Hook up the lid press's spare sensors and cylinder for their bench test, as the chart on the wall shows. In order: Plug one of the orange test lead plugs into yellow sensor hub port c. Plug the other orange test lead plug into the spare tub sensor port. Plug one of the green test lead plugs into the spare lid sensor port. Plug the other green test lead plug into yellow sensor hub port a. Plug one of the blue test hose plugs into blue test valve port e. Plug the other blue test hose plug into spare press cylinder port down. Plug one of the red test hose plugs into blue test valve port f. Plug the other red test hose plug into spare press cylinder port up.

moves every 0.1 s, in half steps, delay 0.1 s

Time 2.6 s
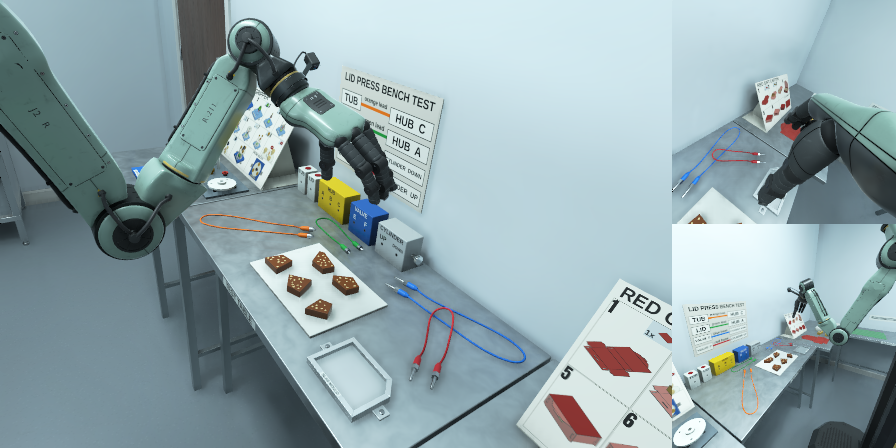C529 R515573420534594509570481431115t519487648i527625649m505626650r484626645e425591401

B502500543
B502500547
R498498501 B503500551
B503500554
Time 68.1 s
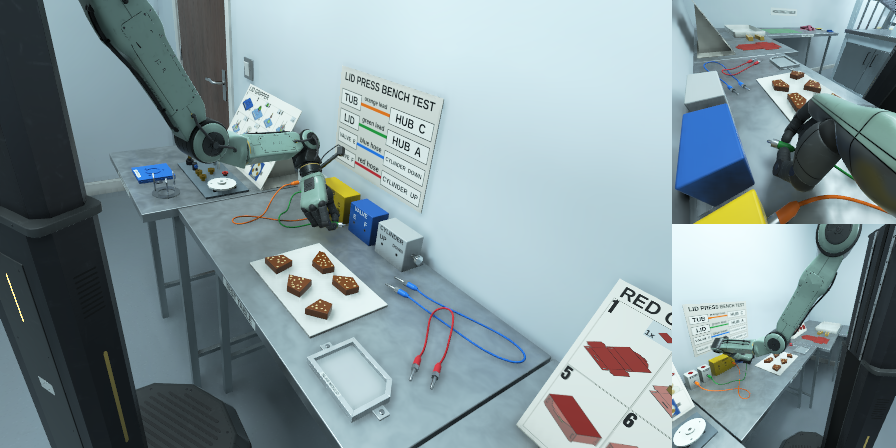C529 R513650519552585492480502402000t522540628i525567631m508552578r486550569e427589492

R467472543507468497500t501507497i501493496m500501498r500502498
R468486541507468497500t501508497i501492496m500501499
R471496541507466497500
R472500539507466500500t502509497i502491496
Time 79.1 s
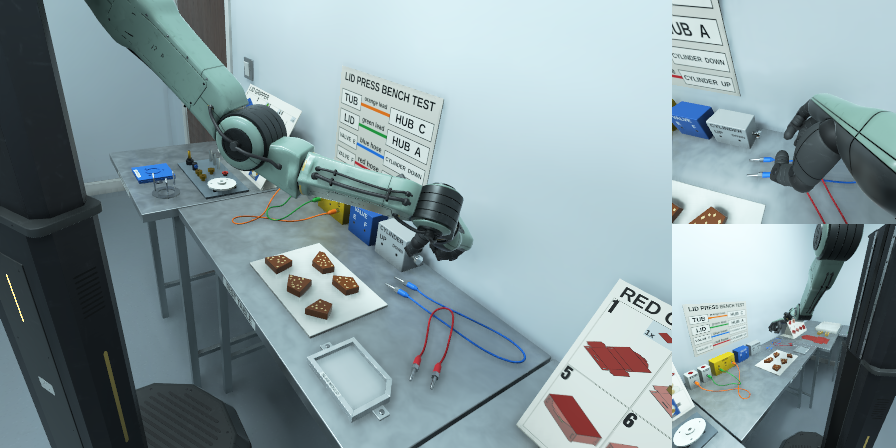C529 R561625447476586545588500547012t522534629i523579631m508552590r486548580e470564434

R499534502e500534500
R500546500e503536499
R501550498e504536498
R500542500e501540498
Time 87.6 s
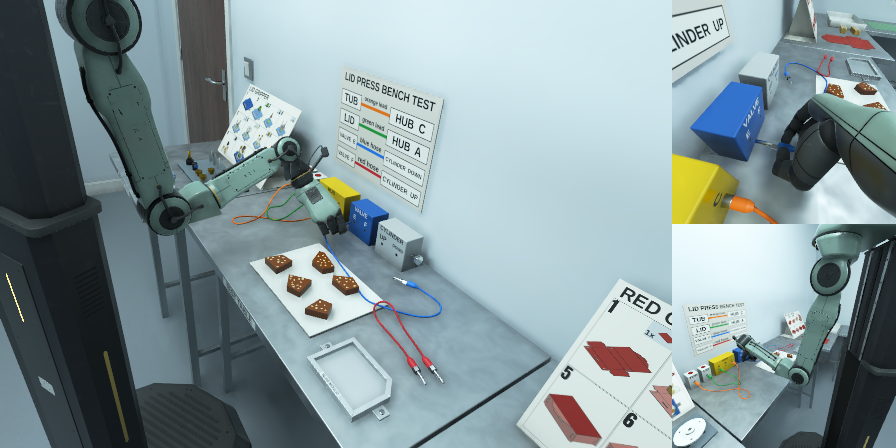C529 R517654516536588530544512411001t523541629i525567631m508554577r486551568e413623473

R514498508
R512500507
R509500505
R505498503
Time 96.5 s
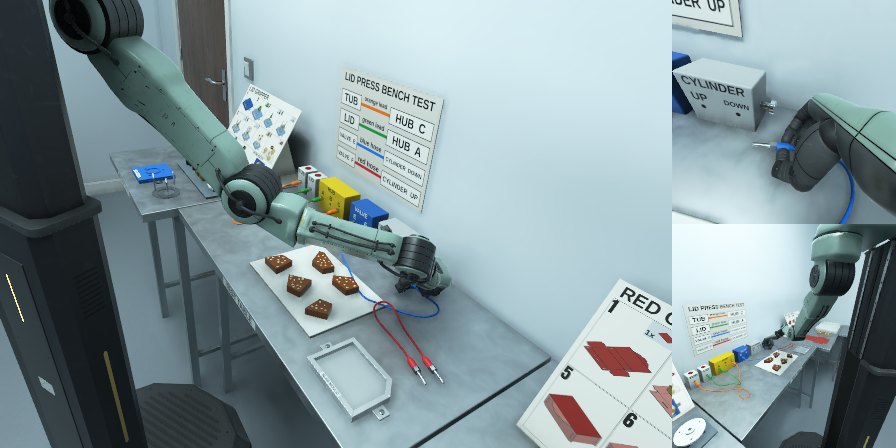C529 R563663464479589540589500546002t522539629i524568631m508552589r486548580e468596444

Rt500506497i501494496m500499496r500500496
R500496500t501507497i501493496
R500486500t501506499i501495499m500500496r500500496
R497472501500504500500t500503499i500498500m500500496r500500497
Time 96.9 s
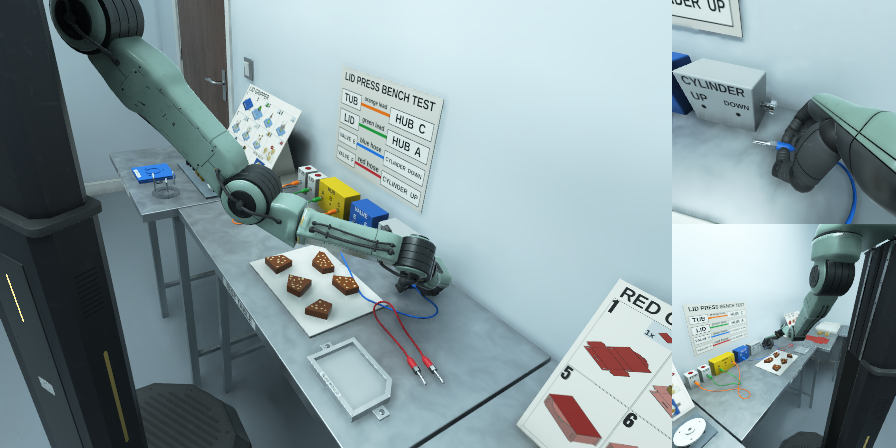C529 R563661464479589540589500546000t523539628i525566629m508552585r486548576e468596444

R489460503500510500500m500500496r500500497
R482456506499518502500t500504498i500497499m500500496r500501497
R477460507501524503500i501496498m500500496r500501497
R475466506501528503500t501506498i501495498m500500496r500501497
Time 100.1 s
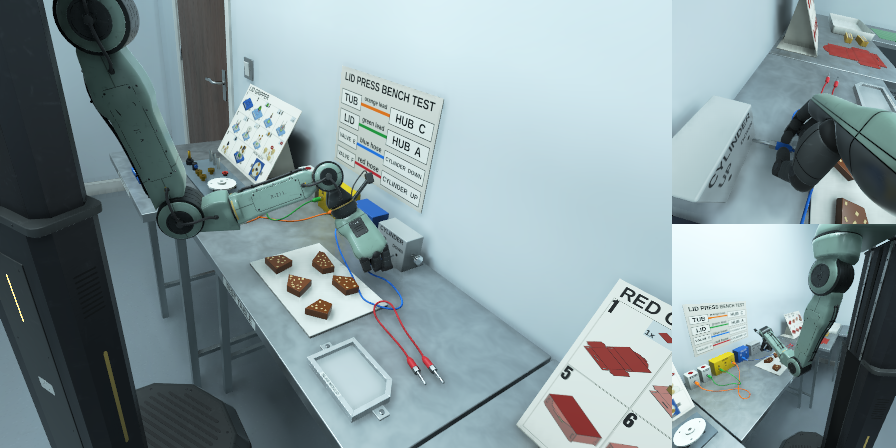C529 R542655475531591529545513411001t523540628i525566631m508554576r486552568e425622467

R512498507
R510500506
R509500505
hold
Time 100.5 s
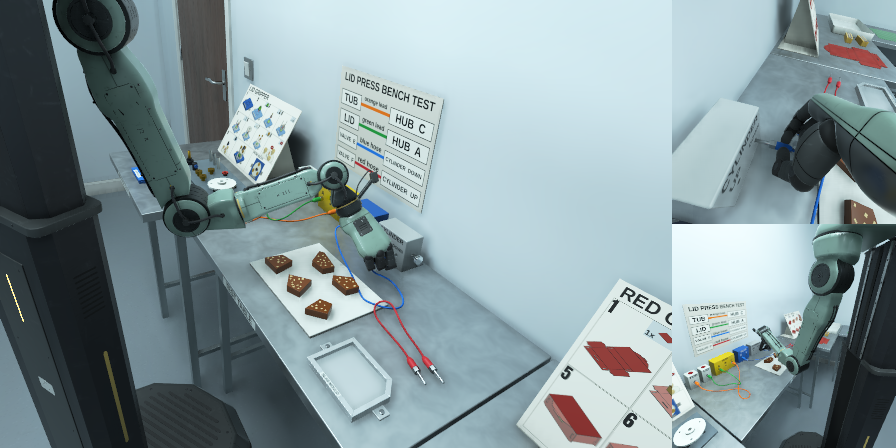C529 R545655476531591528544512411001t523540628i525566631m508554576r486552568e428621468

hold
hold
hold
hold
R502498504t501508497i501493497m500499501r500499501
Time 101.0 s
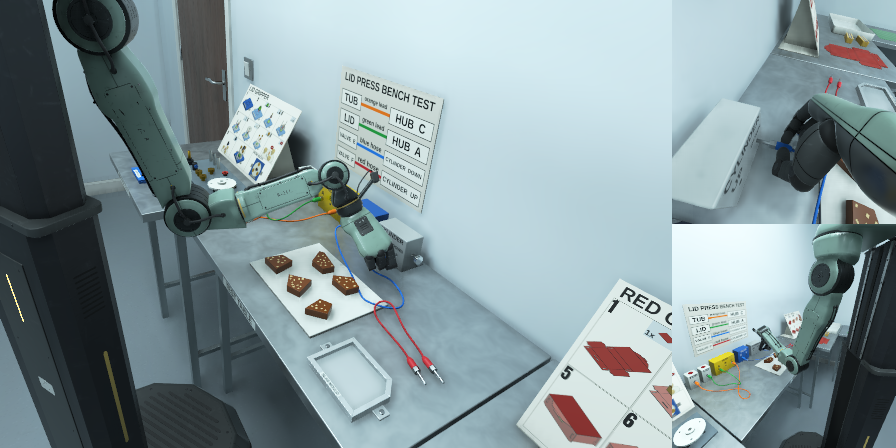C529 R545654477531591528544512411001t523540628i525566631m508554576r486552568e428621468

R504496505t502512495i502489494
R507496507t502513494i502488493
R513498510t502514493i502487492m500500499r500501499
R518498513t502517492i502484491m500501499
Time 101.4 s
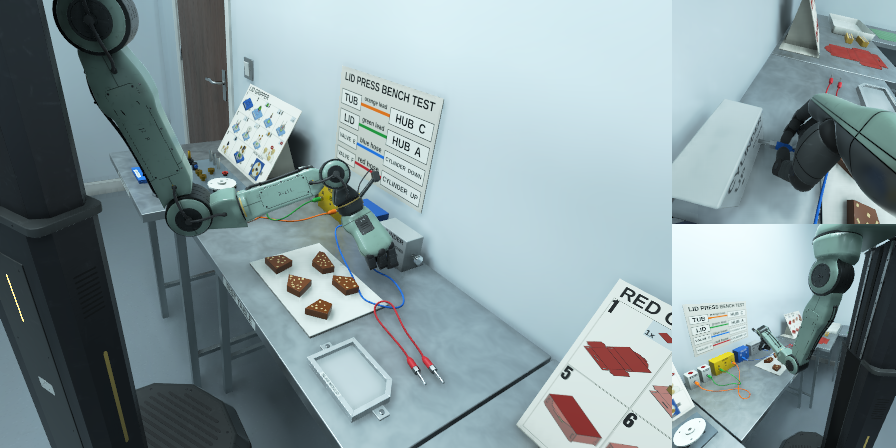C529 R546654478531591528544512411000t522541628i525566631m508553577r486551569e430620468

R521498515t504519490i504482489
R519500514t504522488i504479486
R521498515t506524486i505477483
R525496517t507526485i506475482
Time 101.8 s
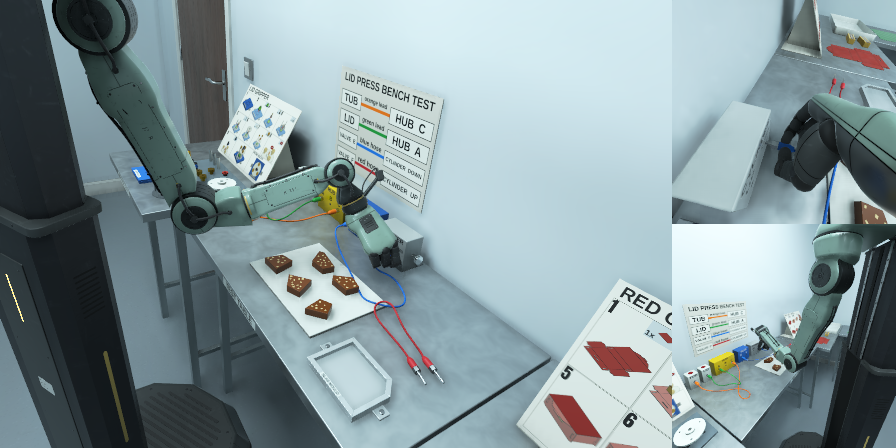C529 R548654479531591528544512411000t520542628i525566632m508554576r486552568e432619469

R526498518t506527484i506473480m500500499
hold
R511498509t507526484
hold
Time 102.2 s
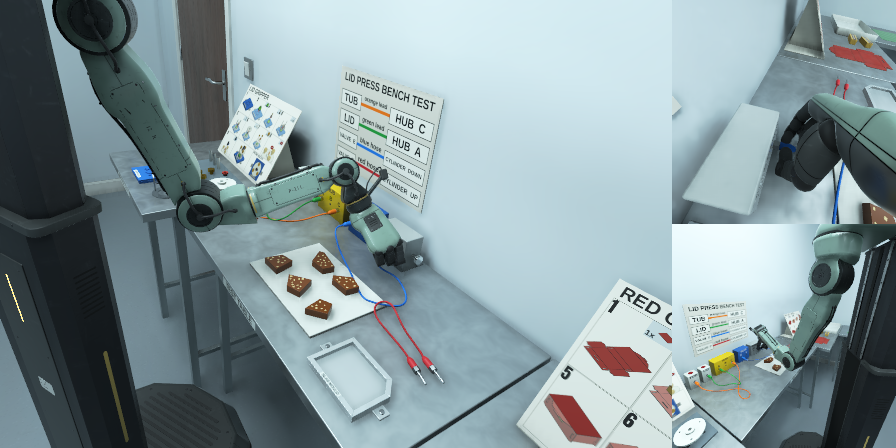C529 R550654481531591528544513411000t519542628i525567632m508554576r486552568e434618470

hold
R506498506
R503498502
R498500499
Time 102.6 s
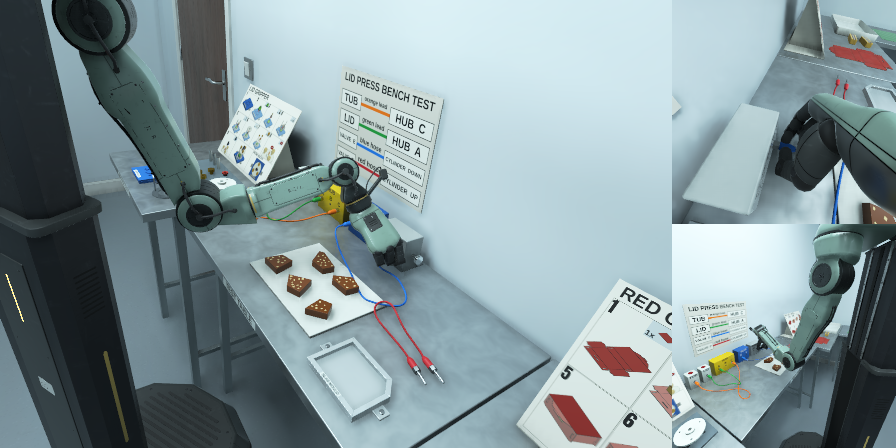C529 R550654481531591528544513411000t519542628i525567632m508554575r486552568e434618470

R497500498
R496500500
hold
hold
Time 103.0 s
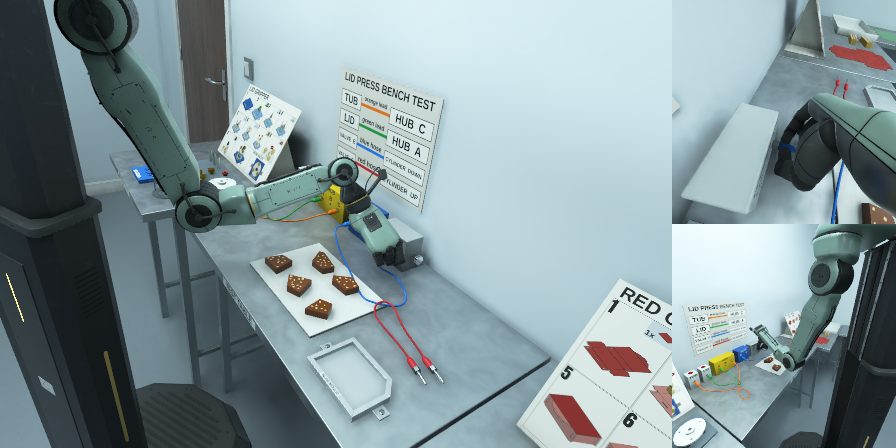C529 R550654481531591528544512411000t520542629i525566632m508554575r486552568e433619470

R498500499t504521488i504479485
Rt501507497i501492496
R500498500t500499500i500500501
Ri500501500
Rt500499500
R499498502i500501499
R497490498t501497499i500503499
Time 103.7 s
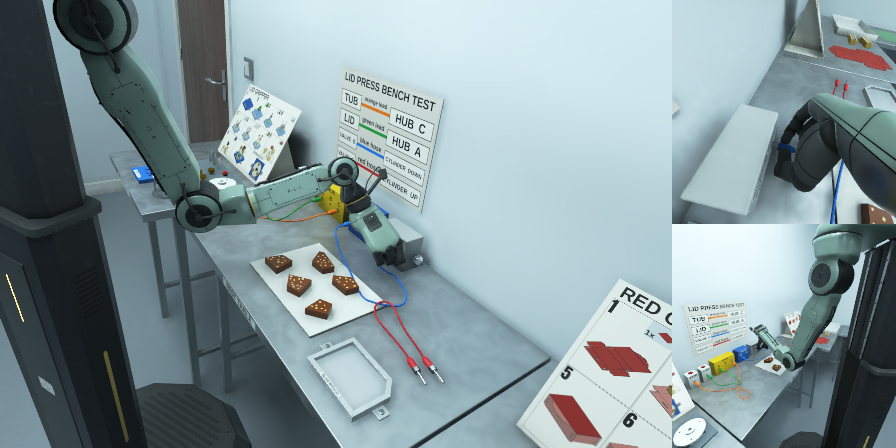C529 R550654481531591528544513411002t520540629i525568632m508554575r486552568e434619470

R491482495t501494500i499508499m500499504r500499503
R488474488t501492500i498511499m500498508r500499506
R486468480499506497500t501490502i498511499m500499510r500499506
R488470467499516495500t501493500m500499508r500499506
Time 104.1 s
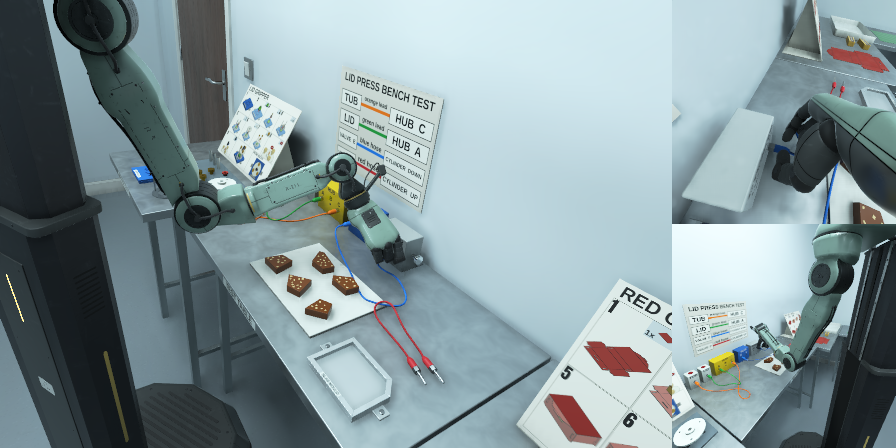C529 R548649479532591528543512411012t521533629i523577631m508552581r486551572e432619469

R493478454501526491500t501497500m500500506r500498505
R499486443501530491500t501501499r500498505
R505492435498532492500
R506498429497534493500
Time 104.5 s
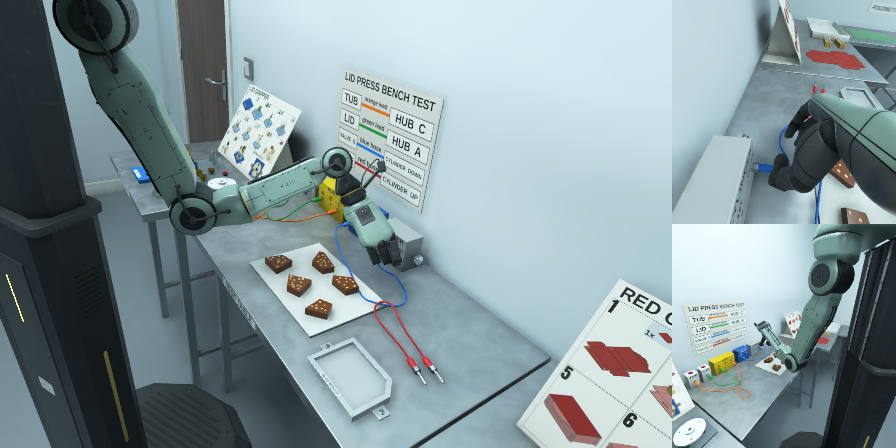C529 R548644467542588521526510404018t522530629i523582631m508552589r486548579e432619468

R508500423497534493500
R507500420496532495500
R506500414495532497500
R506500414494534499500
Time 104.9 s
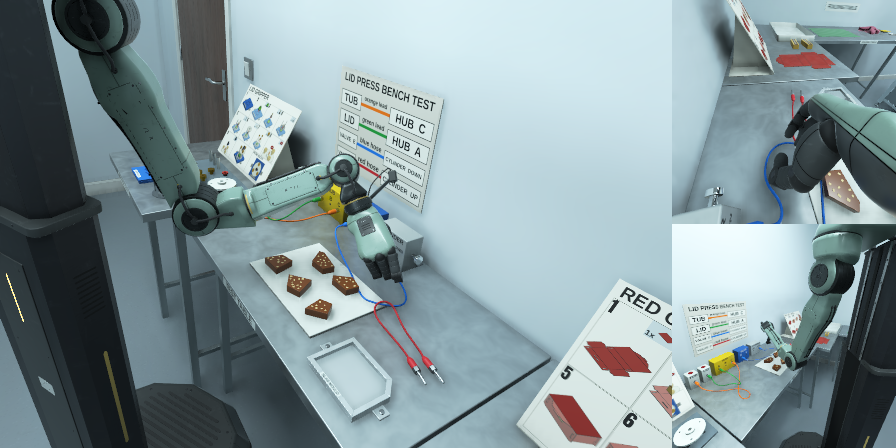C529 R549644452549587509504508400018t522530628i523582631m508552589r486548580e434619466

R507500415496534500500
R507500415496534502500
R508500414495534504500
R508504414497534505500
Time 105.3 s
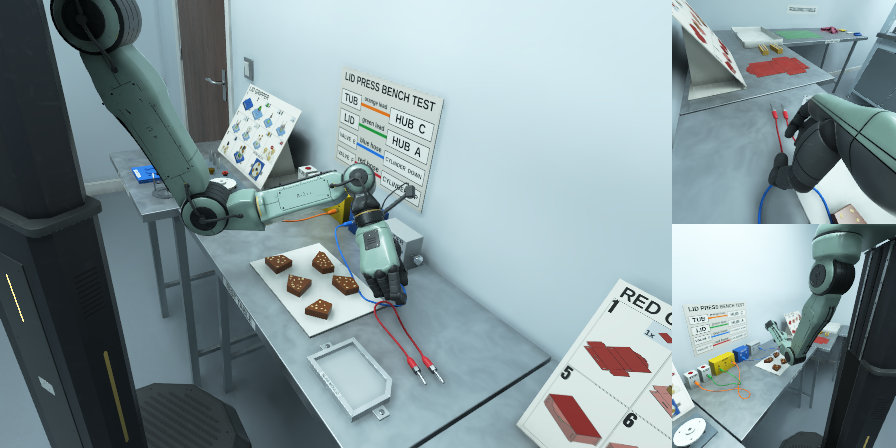C529 R551644429549587492475505403018t522530628i523582631m508552589r486548580e445614462

R509512416499532506500
R506520424499530509500
R506526433499526509500
R505528449499520509500
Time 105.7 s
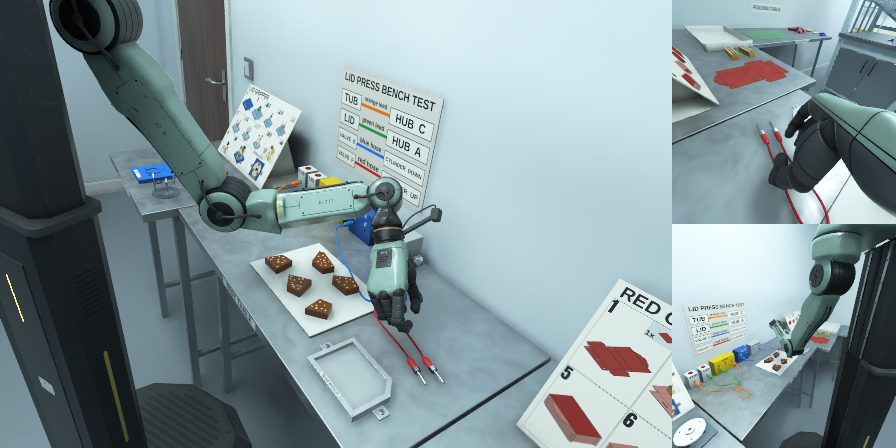C529 R552647412542589481455502411018t522530628i523582631m508552589r486548580e454609458

R503524464500514507500
R502512482
hold
R499498502500500500500
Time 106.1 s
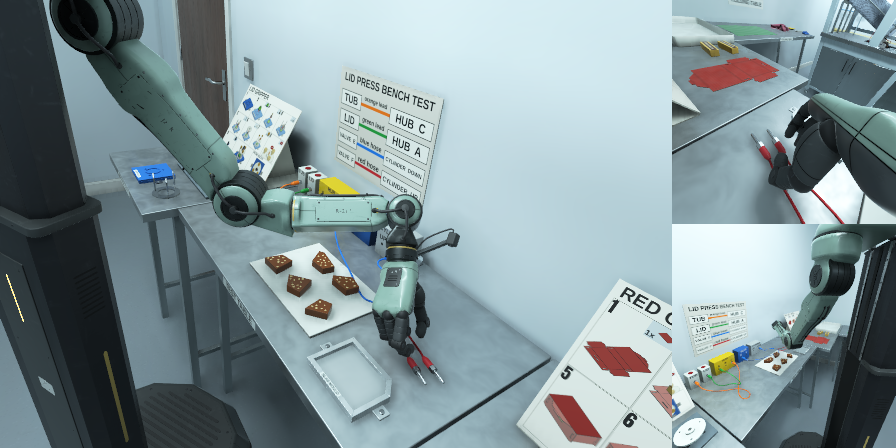C529 R553652404535591477445500416018t522530628i523582631m508552589r486548580e461604455

hold
R500500500
hold
hold
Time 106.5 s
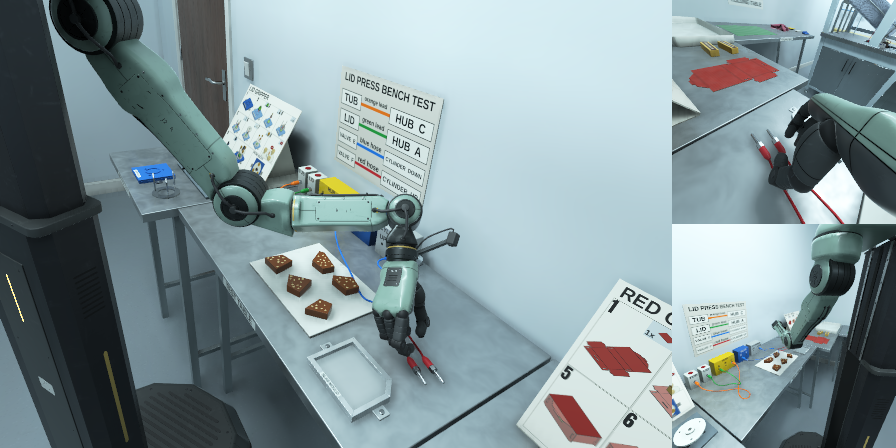C529 R553652404535591477445500416018t522530628i523582631m508552589r486548580e461604455

hold
R508506495502498501500t500499500i500501500
R517512487502494504500
R523518481504490505500i500501500
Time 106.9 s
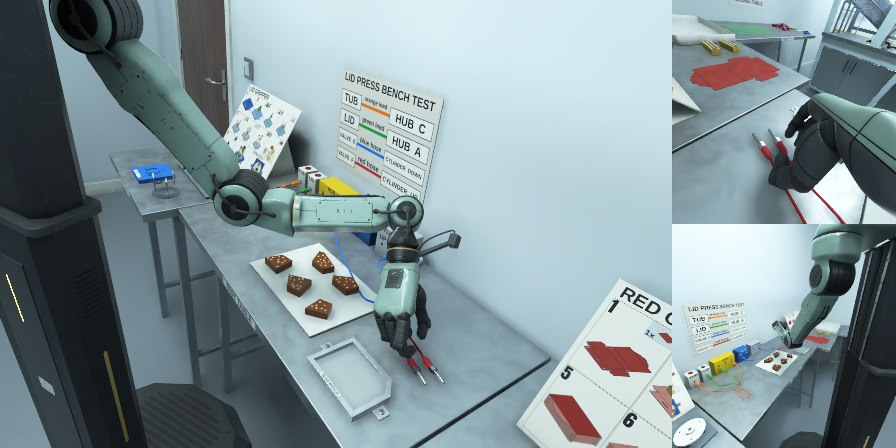C529 R555654403535591478447500415019t522530628i523583631m508552589r486548580e463602454

R529522480504490505500
R526526485502492504500
R520526494
R517522503500498500500
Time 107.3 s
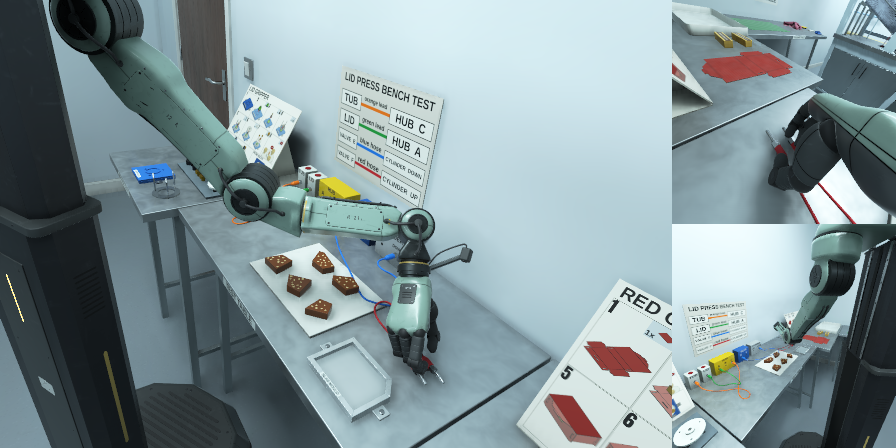C529 R560660399533593482452500412019t522529628i523583631m508552589r486548580e468597451

R518514513
R516510517
R514506516
R510508511m499500501
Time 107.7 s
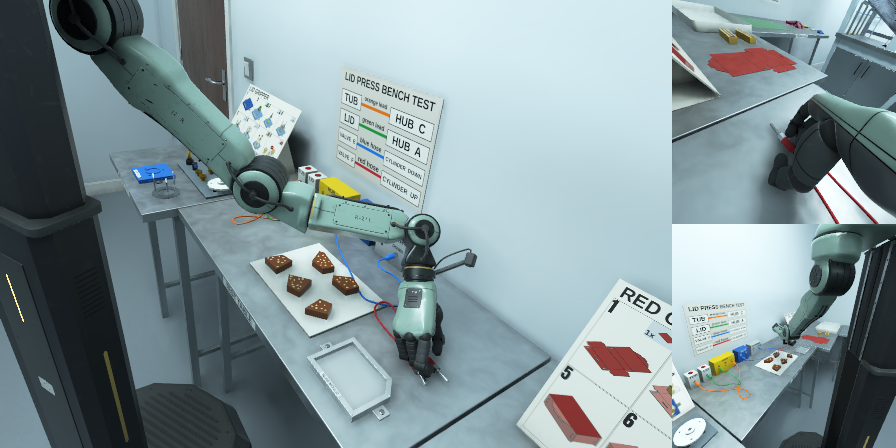C529 R563662402533593482452500412019t522529628i523583631m508552589r486548580e472594452

R506510506
hold
R500508500
hold
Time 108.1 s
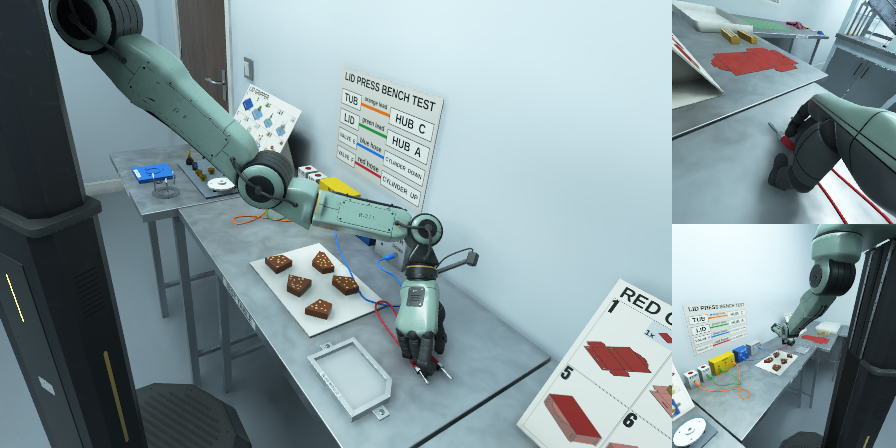C529 R565662403533593482452499412019t522529628i523583631m507552590r486548580e474591453

Rm501501500
hold
hold
hold
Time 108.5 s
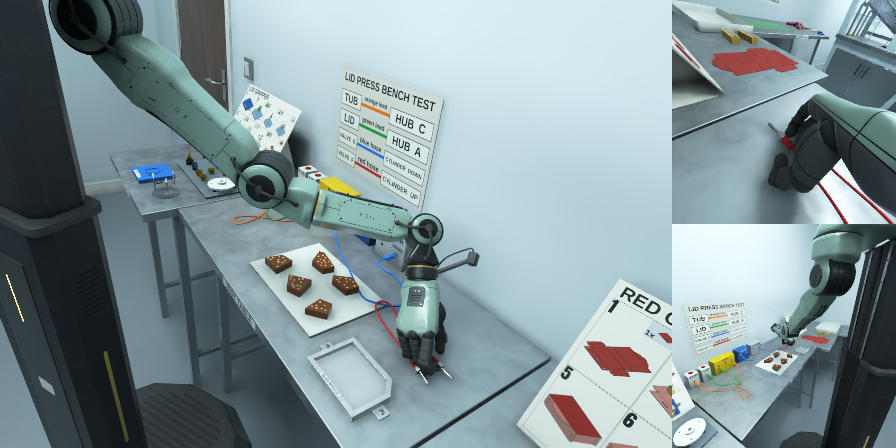C529 R565662403533593482453499412019t522529628i523583631m508553590r486548580e474591453

hold
Rt500503500i500496500
Rt500505500i501495500
Ri501495500
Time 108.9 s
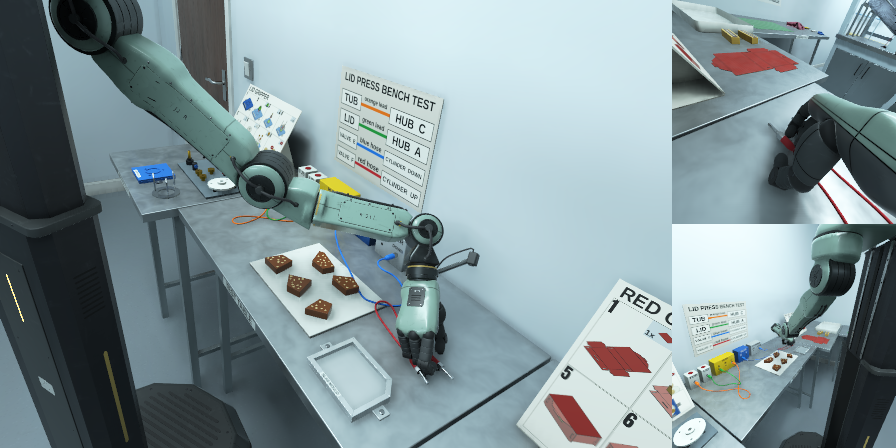C529 R565662403533593482453499412016t522532629i523580631m508553590r486548580e474591453

Ri501495500
Ri500495500
Rt499501500i500495500
Rt500503500i501495500
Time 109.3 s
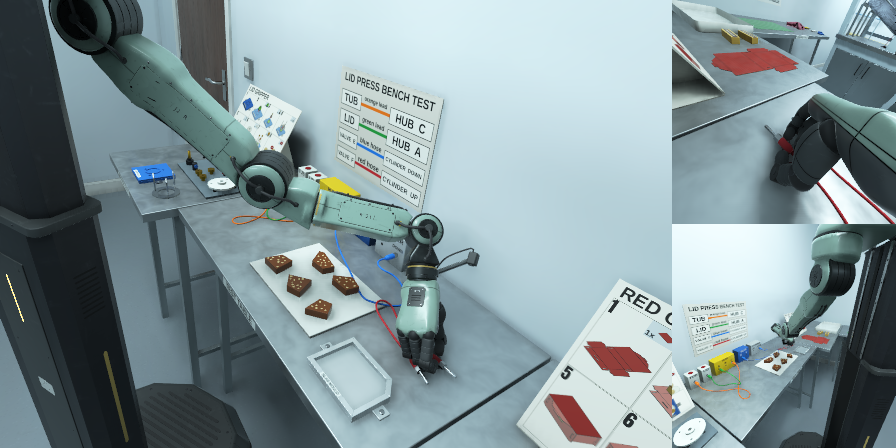C529 R565662403533593482453499412010t522535629i524574631m508553590r486548580e474591453

Rt500504500i501495500
Rt500504500i500495500
Rt500503500i500495500
Rt500499500i500499500
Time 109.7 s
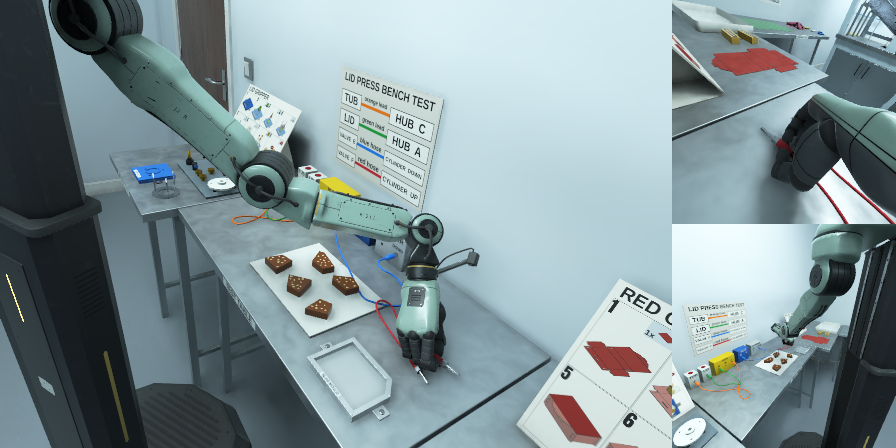C529 R565662403533593482453499412003t522538629i524569631m508553590r486548580e474591453

Rt501502498i501497497m500500499r500500499
Rt501505497i501494496m500499496r500500496
Rt501508496i502493496
R498504499t500506498i501495498m500500496r500500496
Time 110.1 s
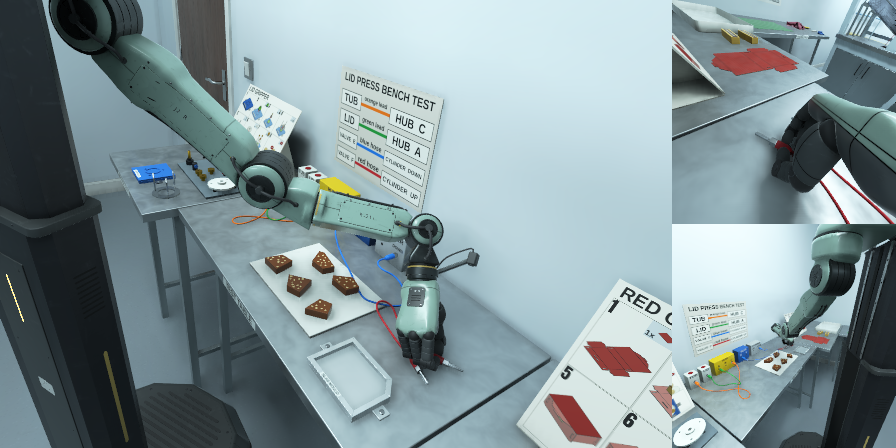C529 R565662403533593482453499412001t523540627i525567629m508552587r486548577e474591452

R498494499t500508498i501493498m500500496r500500497
R497478501m500500496r500500497
R497460505501498498500t500505498i500495498m500500496r500501497
R492448514499496497500t500503499i500497498m500500496r500501497
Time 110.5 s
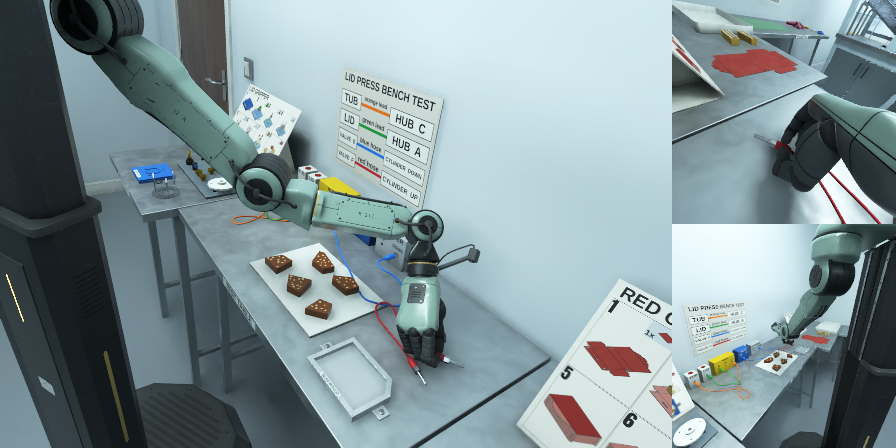C529 R565658404533593483453500412000t522540628i525567631m508552581r486549572e472594453

R486442522499494495500i501496498m500500496r500501497
R485440528497492493500t501505498i501494497m500500497r500501497
R484440535497488493500t501506498m500501497
R479438541500484493500t501507497i501493496r500501498
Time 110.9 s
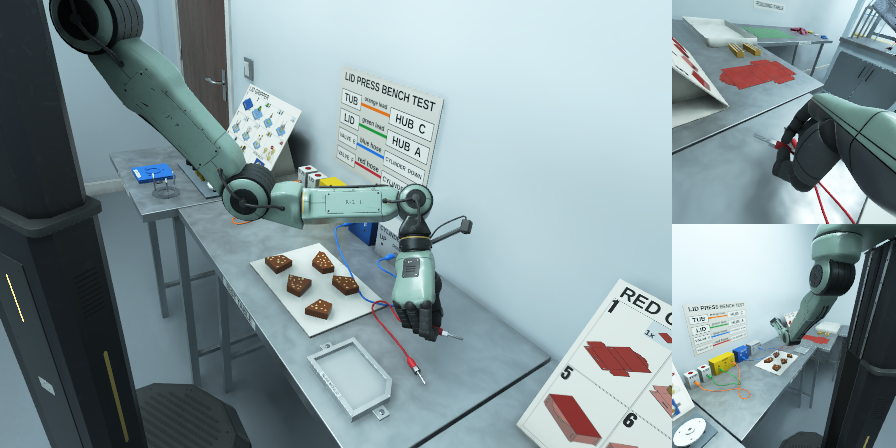C529 R562644410539591484459501409000t522540628i525566631m508553577r486550569e463602456

R473442552500482493500t501508497i502492496m500501499r500502499
R467450566500476493500
R463458576501472494500t501509496i502491495
R460464581501472494500
